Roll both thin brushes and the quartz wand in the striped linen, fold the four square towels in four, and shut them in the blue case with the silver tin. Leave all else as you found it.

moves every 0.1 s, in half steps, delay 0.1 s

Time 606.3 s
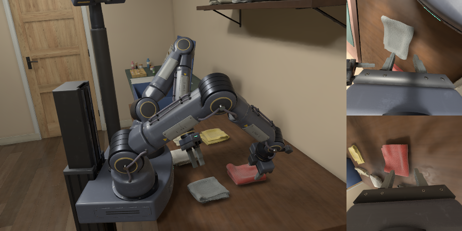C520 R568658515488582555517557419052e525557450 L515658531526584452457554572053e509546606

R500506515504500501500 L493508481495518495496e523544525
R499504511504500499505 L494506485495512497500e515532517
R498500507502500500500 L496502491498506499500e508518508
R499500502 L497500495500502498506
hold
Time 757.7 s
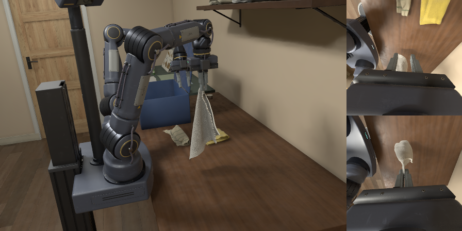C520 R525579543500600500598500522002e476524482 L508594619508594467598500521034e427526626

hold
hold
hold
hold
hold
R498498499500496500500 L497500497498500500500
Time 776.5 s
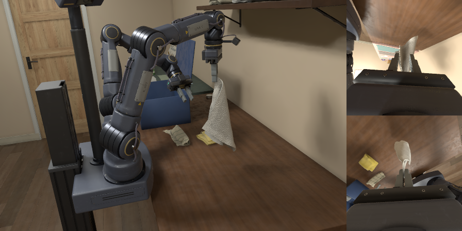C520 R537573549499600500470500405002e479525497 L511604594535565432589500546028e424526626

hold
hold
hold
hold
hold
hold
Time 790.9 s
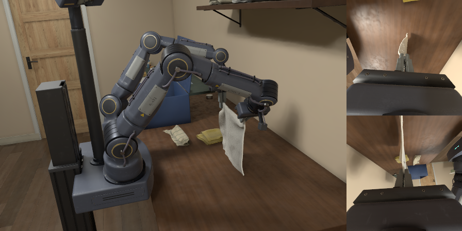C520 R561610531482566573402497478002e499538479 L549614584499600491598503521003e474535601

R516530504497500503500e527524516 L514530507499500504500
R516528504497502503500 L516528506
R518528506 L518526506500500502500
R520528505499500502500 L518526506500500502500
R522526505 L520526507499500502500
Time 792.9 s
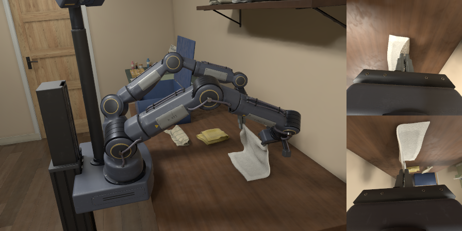C520 R585640536486567573402502479002e522566487 L573643589505600492598497522003e495559599

R516520504502502491500 L514520507502500491500
R511514501500502494500 L509514504
R506508500500500494500 L507508502501500496500
hold
hold
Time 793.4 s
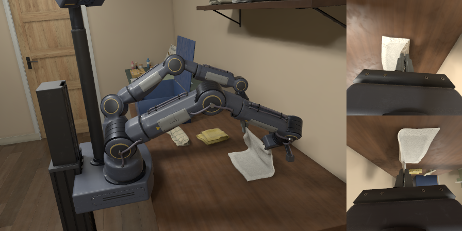C520 R588644537490566574403508479002e524570487 L577648590510599493597492522003e497562599

R498498500 L498498500500500498500
hold
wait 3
L497498503
hold
L497498503
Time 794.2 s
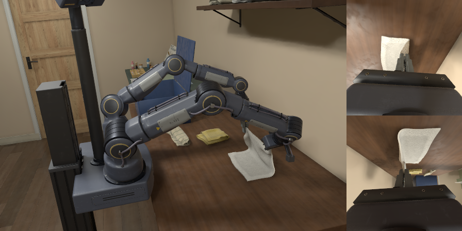C520 R588645537490566574403508479002e524570487 L577648590510599493597491522003e497562599

hold
hold
R496502499 L494500501501500498500
R491506498499500496500 L492504500501500496500
R485510498499500494500 L487510499500500494500
R481514499498502492500 L485514500502500493500
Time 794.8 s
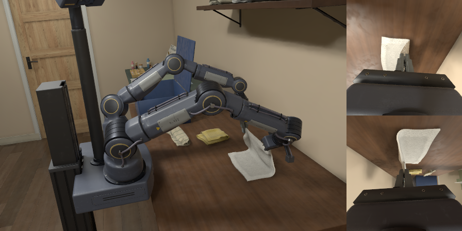C520 R588645537490566574403509479002e524570487 L576648590512599494597490522003e496560599

R477520498498502492500 L484516500502502491500
R474524496499500490500 L482520501501502489500
R474524496499500488500 L480522501503500489500e489486507
R472524497499500488500 L479522499503500489500
R474522496499500490500 L479522499503500489500
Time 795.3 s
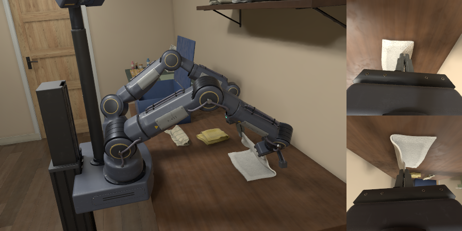C520 R582651536496568574404517479002e521565484 L572654590519598495596482521003e493556600

R472526497499500490500 L479522499501500489500
R474526496499502488500 L479522499501500489500
R474524496499502488500 L480522501503500489500
R472526497499500488500 L480522501503500489500
R474526496499500488500 L481522499502500491500
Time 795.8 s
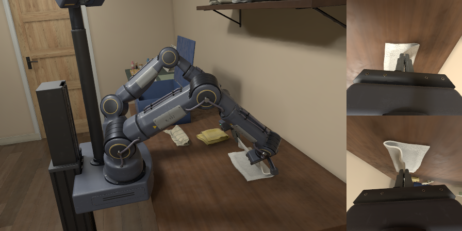C520 R576658536503568573406526480002e519563480 L567660590529596497594473520003e491553599

R477524498498502490500 L481522499502500491500
R477526498498502490500 L481524499501500489500
R477528498499502488500 L482524501503500489500
R476528496499502488500 L482524501502500491500
R481524497498502492500 L484520500502500493500
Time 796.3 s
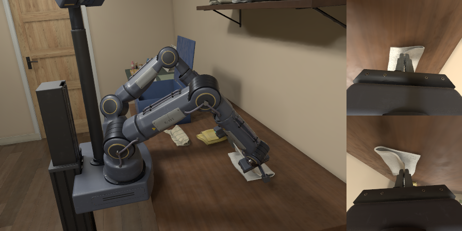C520 R570666535511568573409535480002e519563475 L563667589537593499591464520003e491552595

R483520498498500492500 L486518502502500493500
R487516499 L490512501
R492510500499502496500 L492508500501500496500
R496504499 L496504501
hold
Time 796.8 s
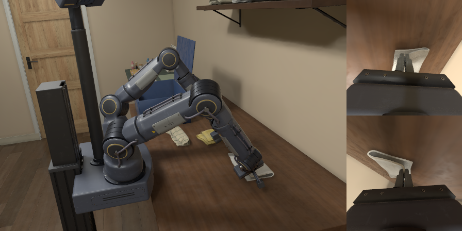C520 R566671535515568572410540481002e519566471 L560671589541591501589459519003e492553592

hold
hold
R498498500500498498514 L499496502500500500514
R498496500500498498517 L499496502500500500517
L498496500
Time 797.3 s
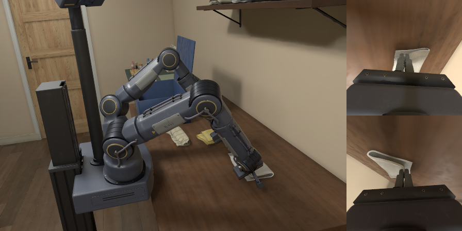C520 R566671535515568572411541480002e519566471 L560671589542591501589459519003e492553591

R498496500498500500525 L498496500500500498519
hold
R498494500500500500516 L498496500500500500506
hold
R498496500 L498496500
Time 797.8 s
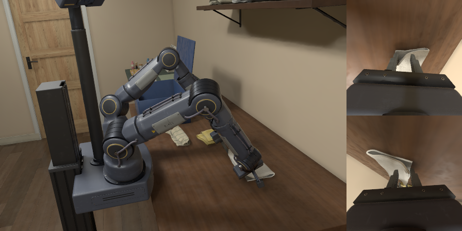C520 R566670534515568572411540480032e519565471 L560671589542591501589459519034e491552591

L498496500
hold
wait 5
R497498503
hold
hold
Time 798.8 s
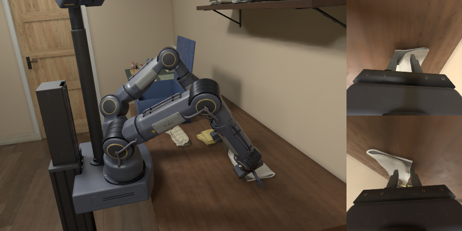C520 R566670535515568572411540480032e519565471 L560670589542591501589459519034e491552591

hold
R496490491 L494490500
R495480481500500500505 L490480501500500500505
R492468469 L484468500
R489462464500500498503 L481462499500500500503
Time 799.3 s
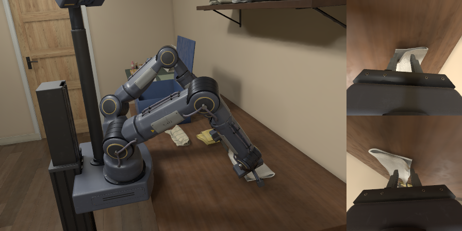C520 R566668532515568572411540480032e518563470 L559668589542591501589459519034e490551592

R484460461493494498500 L483460496500506502500
R480462464487486497500 L488462493501512506500
R478466470481480497500 L498474490502518510500
R480474476478478495503 L507488488504520509503
R481476480478478493500 L511496487504520509500
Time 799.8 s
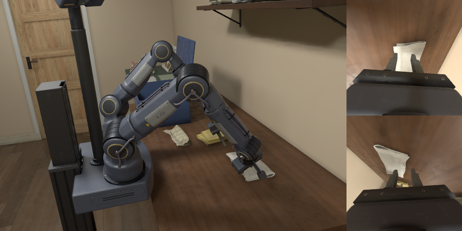C520 R561658523510575566414540467035e511553470 L557660587537593498592463510037e485545595

R479478481478478493505 L509496485505520511504
R479478481478478495500 L509494485505520511500
R479478481478480495500 L509494485502522510505
R480476478478478495500 L509496487502522510500
R478476479480478495503 L510496489504520509500e516520514
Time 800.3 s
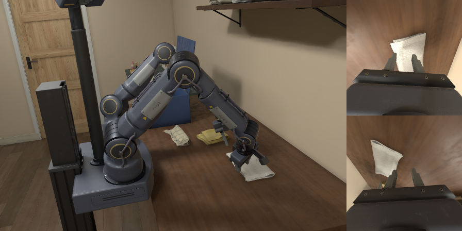C520 R556653517503586551425535444040e505544477 L560659583528596496595472490042e487548598

R480476478478478495500 L509494487504520509500
R480478478478478495500 L509494485504520509503
R480476478478478495500 L509494485505522511500
R480476478478480495503 L509494487505522511500
R482476478478480495500 L509496487502520510500
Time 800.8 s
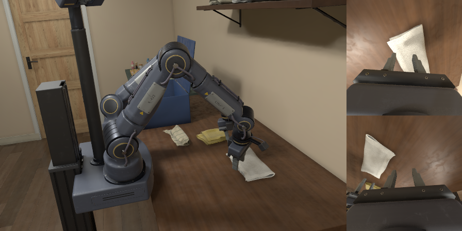C520 R552647511498594533440526424046e498537482 L563658580518598496594482471045e491552600

R482476478478478495500 L509494487502520510500
R482474478478478493500 L509494487504520509500
R480476478478478493503 L509494487504520509504
R482476480480478495500 L509494487504522509500
R482474480480478495500 L509494487505522511505
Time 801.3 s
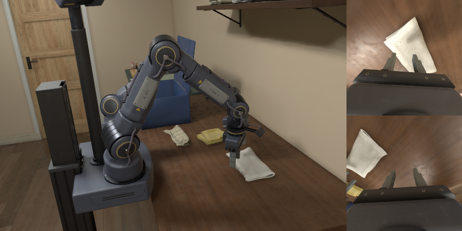C520 R547641505499599514457512410049e491531486 L566656576508600497588491453045e495558598

R482476480481478497500 L509494487504520509500
R481478482483476496504 L509496487504520509505
R482480486489472497500 L510498489504522507500
R483484492496470499500 L507502488501524504500
R484484496500470500500 L507504488500524500500
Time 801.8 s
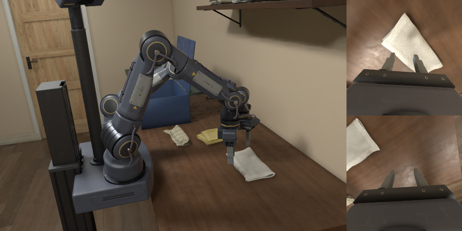C520 R543635501501600500479500402053e484527486 L569656573500600500577500437050e499565594

R483486496500470500504 L507506488500522500500
R482486494500470500500 L507506488500524500505
R482486494500468500500 L507506488500524500503
R484486496500470500500 L508506490500524500500
R484486496500470500505 L508506490500524498500
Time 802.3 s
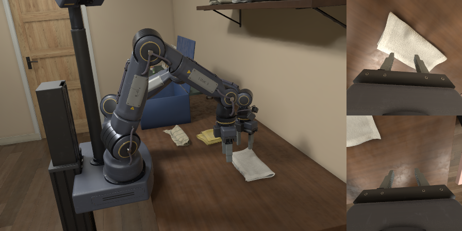C520 R539632499501600501507501400057e479526482 L571658570499600500562501421055e502570592

R484486496500470500500 L507506488500524498500
R482486494500470500500 L507506488500522500500
R482486494500470500500 L505506488500522500500
R483486496500470500504 L506506490500524500503
R484486496500470500500 L508504490500524498500
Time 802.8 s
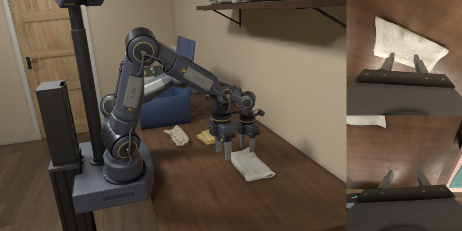C520 R535629498500600501534501406066e475524477 L573660566499600500544500410053e503574590

R484486496500468500500 L507506488500524500500
R484486496500470500500 L507506488500522500500
R482486494498470500503 L507506488500522500500
R484486496498474500500 L506504490500520498500
R487488497500478500500 L504504493500518498500
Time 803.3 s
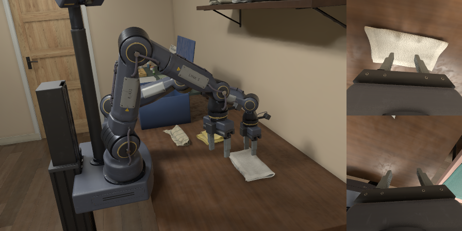C520 R532625496500600500559500419069e470524474 L576662563499600500524500403056e505579587

R489492499500484500500 L501502496500514500504
R494494500500488500500 L501502496500508500500
R496496501 L500498498500504500500
R496498501500498500504
L498498500500500500497
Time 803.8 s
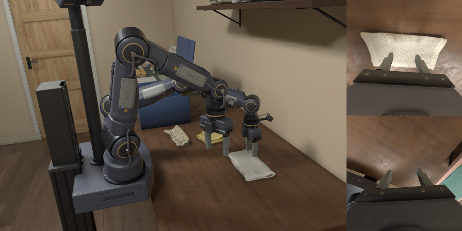C520 R530624496500600501567501426069e468523472 L577662562499600500515500401060e505582586

hold
R498498500
R498498500500502500497 L497498503500500500507
hold
R498498500500500500500
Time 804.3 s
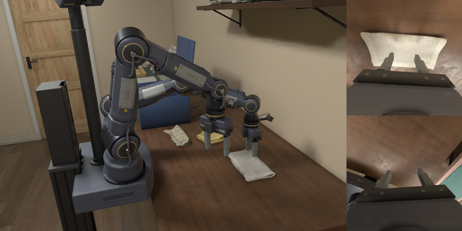C520 R530624496500600501567501426071e468523472 L577662562499600500515500401057e505582586

hold
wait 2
L498506500
L498514500
L498524500500500498500
L496530501
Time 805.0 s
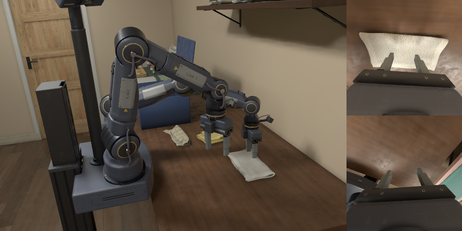C520 R530624496500600501567501426070e468523472 L577664562499600500515500401057e506583586

L496534501
L498534500
L498528500
L498518500
L496508501
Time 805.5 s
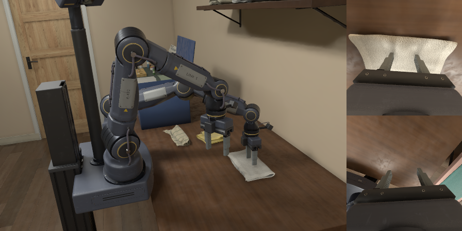C520 R530624496500600501567501426070e468523472 L577673562500600500515500401057e507587585

hold
hold
hold
L498500500
L498504500
L498506500
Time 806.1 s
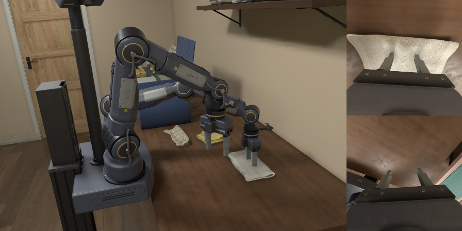C520 R530624496500600501567501426070e468523472 L577674562500600500515500401057e507588585

L499506502
L499506502
L496508501
hold
hold
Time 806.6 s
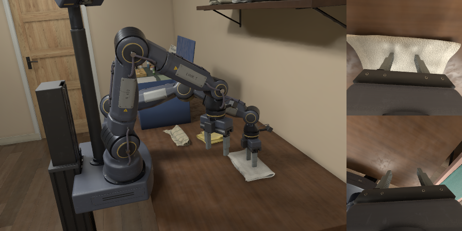C520 R530624496500600501567501426070e468523472 L577675562500600500515500401057e507589585

L498506500500502500497
hold
L496506501500500500500
hold
hold
L496506501500500500497
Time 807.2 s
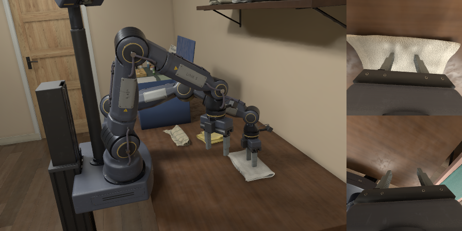C520 R530624496500600501567501426070e468523472 L577675562500600500514500401055e507589585

L496506501500500500495
hold
hold
hold
L497506503500500500496
hold
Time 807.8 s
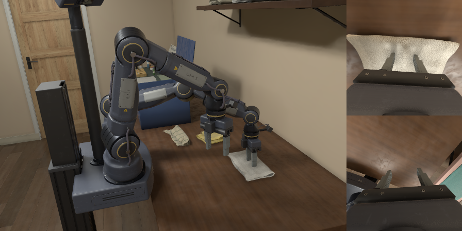C520 R530624496500600501567501426070e468523472 L577675562500600500514500401050e507589585

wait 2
L496508501500500500496
hold
L496506501
hold
L496506501500500500495
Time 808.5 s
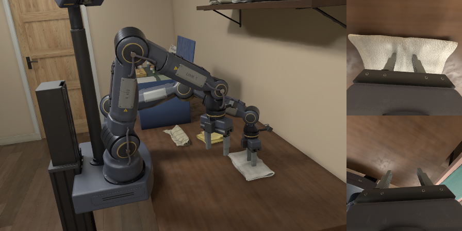C520 R530624496500600501567501426070e468523472 L577675562501600500514500401043e507589585

hold
hold
hold
L496506501500500502496
hold
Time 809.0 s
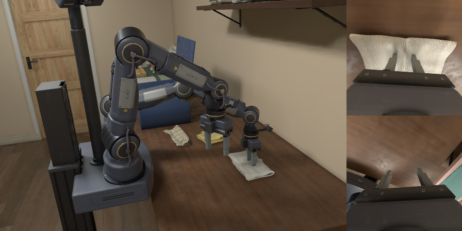C520 R530624496500600501567501426070e468523472 L577675562501600500514500401035e507588585

hold
hold
L496508501500500500495
hold
hold
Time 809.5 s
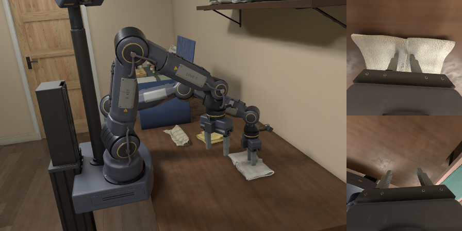C520 R530624496500600501567501426070e468523472 L577675562500600500514500401031e507589585

L496506501
L496506501500500500496
hold
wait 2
L496508501498500500495
hold
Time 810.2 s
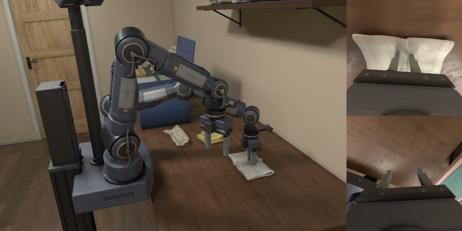C520 R530624496500600501567501426070e468523472 L577675562501600500514500401028e507589585

L494506501500500500500
hold
L496506501500500500495
hold
L496508501
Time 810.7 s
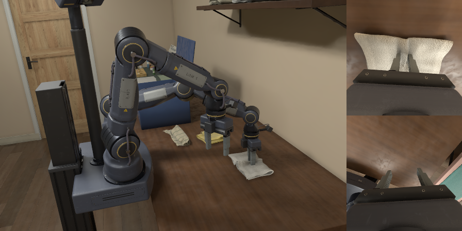C520 R530624496500600501567501426070e468523472 L577675562501600500515500401020e507588585

hold
L496506501500500502495
hold
hold
hold
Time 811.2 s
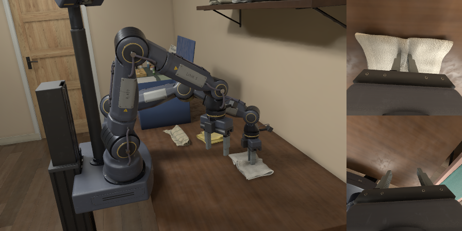C520 R530624496500600501567501426070e468523472 L577675562500600500515500401017e507589585

L496508501500500500494
hold
hold
L494506501
L494506501500500500495
hold
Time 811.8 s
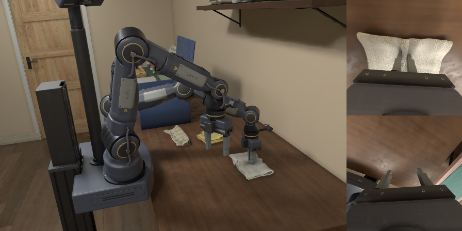C520 R530624496500600501567501426070e468523472 L577675562500600500515500401011e507589585

hold
L496508501
L496508501500502500495
hold
hold
L494506501
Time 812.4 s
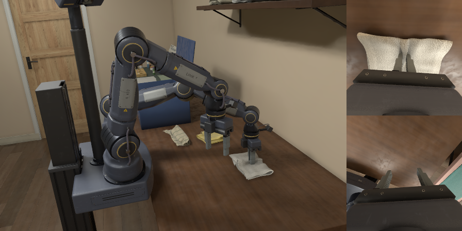C520 R530624496500600501567501426070e468523472 L577675562501600500514500401010e507588585

L494506501500500502496
hold
hold
L496508501500500500500
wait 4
L496496501
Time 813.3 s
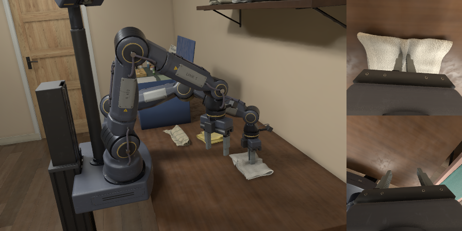C520 R530624496500600501567501426070e468523472 L577675562501600500514500401009e507589585

L496492501
L496484501
L496472501
L496458501
L496454501
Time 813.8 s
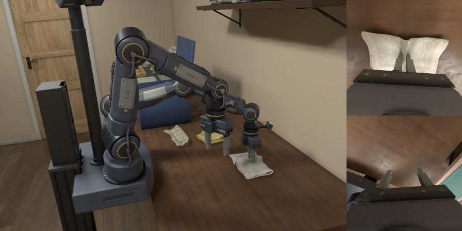C520 R530624496500600501567501426070e468523472 L577671562500600500514500401009e506586586

L494452501500500502500
L496450501
L494450500
L492450500500498500500
L490452502
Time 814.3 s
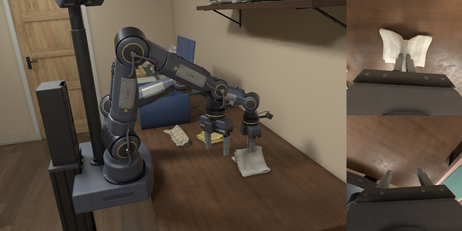C520 R530624496500600501567501426070e468523472 L576658562500600500515500401009e505579586

L490452502500498500500
L488452501500496500500
L486452502
L486450503500496500500
L486452503
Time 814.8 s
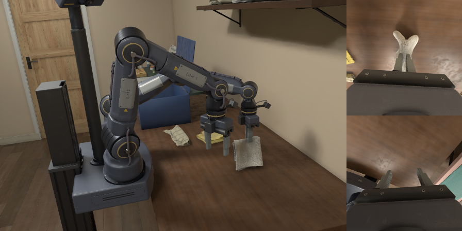C520 R530624496500600501567501426070e468523472 L574646562500600500517500401009e502570587

L486454502500496502500
L488454501
L490458502500496500500
L490464502
L490474501500498500500
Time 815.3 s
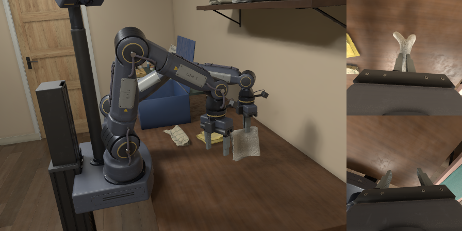C520 R530624496500600501567501426070e468523472 L571634562500600500520500402009e499564588

L494482500
L496490501
hold
hold
hold
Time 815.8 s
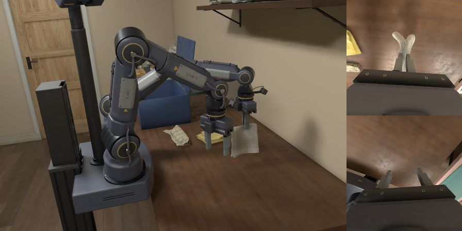C520 R530624496500600501567501426070e468523472 L571631562499600500521500402009e497561588

hold
hold
hold
hold
hold
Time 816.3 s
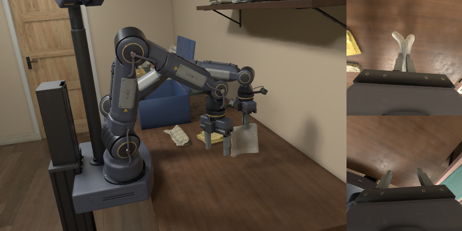C520 R530624496500600501567501426070e468523472 L571631562499600500521500402009e497561588

hold
hold
hold
hold
hold
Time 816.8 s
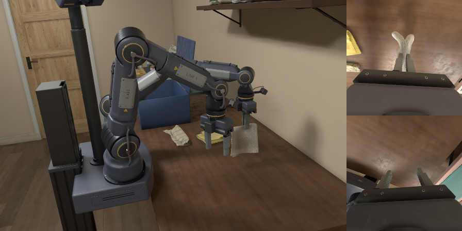C520 R530624496500600501567501426070e468523472 L571631562499600500521500402009e497561588

hold
L491492504
L481482507500498500500
L472472511
L467464515
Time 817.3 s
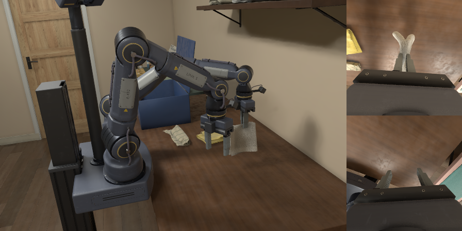C520 R530624496500600501567501426070e468523472 L569629563500600500521500402009e496559589

L457452519
L450446521
L446444522
L446442524
L448442523
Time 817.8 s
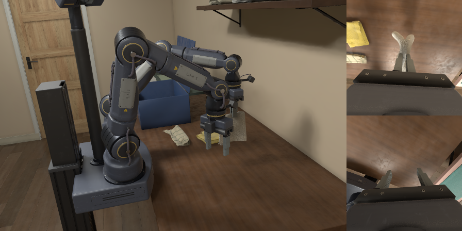C520 R530624496500600501567501426070e468523472 L557617568500600500521500402009e486546596

L448442522e455462532
L448444522e452464531
L448444523e451466525
L448444522498498500500
L448444522
